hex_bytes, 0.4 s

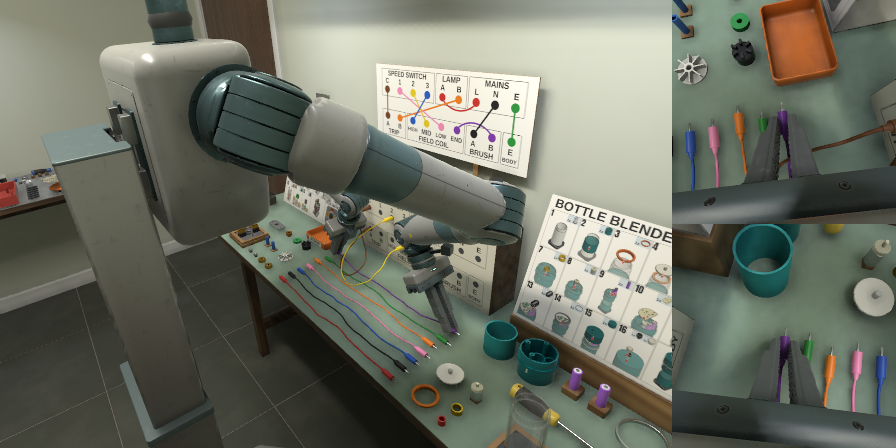R 233 744 854, 32 87 -38, -78 1 -63, 12. L -52 736 1253, -26 87 42, 85 -1 53, 12. Camera 1592, -3 45 89, 100 7 0

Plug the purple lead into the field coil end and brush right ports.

8EA8345C8A5673656BFFF89D7E74505D477DAB0FFF
